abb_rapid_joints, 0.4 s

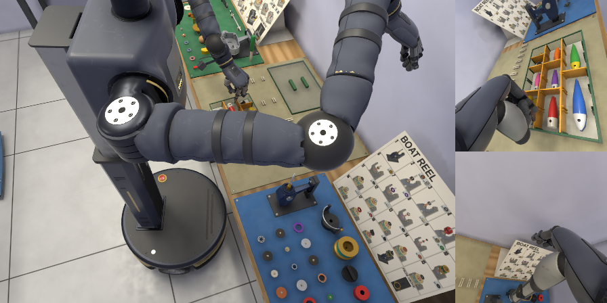R joints 101 16 -73 85 -116 97 -115, 593 -9 1282, 0 0 -100, 100 0 0, 96, tips 15 -12 123, 21 106 124, 4 106 125, -13 107 122, -28 104 102. L joints -1 81 -60 125 -10 -17 63, 287 262 837, 4 -7 -100, -78 62 -8, 0, tips 21 -44 80, 17 -48 125, 6 -43 75, -10 -40 67, -22 -39 60. Torso joints 797. Base. Camera 229 -564 1764, 2 53 -85, 100 0 3
T_ROB_R: MoveAbsJ [101.1,15.5,-72.9,85.5,-115.8,96.9,-115.5], vmax, fine, tool0;
T_ROB_R: g_MoveTo 96.0;
T_ROB_R: Set_thumb [15.0,-12.0,123.1];
T_ROB_R: Set_index [21.1,105.6,124.2];
T_ROB_R: Set_middle [4.0,106.2,125.3];
T_ROB_R: Set_ring [-12.5,106.7,121.6];
T_ROB_R: Set_little [-28.1,104.4,102.2];
T_ROB_L: MoveAbsJ [-1.3,81.0,-59.9,125.0,-9.9,-17.0,62.8], vmax, fine, tool0;
T_ROB_L: g_MoveTo 0.0;
T_ROB_L: Set_thumb [20.9,-44.2,80.1];
T_ROB_L: Set_index [17.2,-48.0,124.6];
T_ROB_L: Set_middle [5.8,-43.5,74.6];
T_ROB_L: Set_ring [-10.0,-39.8,66.6];
T_ROB_L: Set_little [-22.2,-39.2,60.2];
Set_torso [796.5];
Set_base [0.0,0.0,0.0];

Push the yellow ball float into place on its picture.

T_ROB_R: Set_thumb [14.9,-11.9,123.1];
T_ROB_L: MoveAbsJ [21.4,80.3,-73.4,124.7,34.7,-27.7,27.6], vmax, fine, tool0;
T_ROB_L: Set_thumb [20.8,-44.3,80.1];
T_ROB_L: Set_index [17.0,-48.0,124.9];
T_ROB_L: Set_middle [5.7,-43.5,74.5];
T_ROB_L: Set_ring [-10.0,-39.8,66.5];
T_ROB_L: Set_little [-22.2,-39.2,60.1];
Set_base [-0.1,0.1,0.0];
